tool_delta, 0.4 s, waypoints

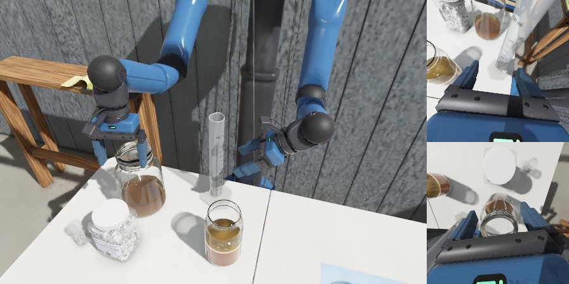R -226 476 534, -2 99 -11, -100 -1 7, 94. L 78 526 588, -75 64 19, 22 -3 97, 80. Camera 710, 0 62 79, 100 0 0

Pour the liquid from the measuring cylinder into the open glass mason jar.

R501500500 L506519515495509508500
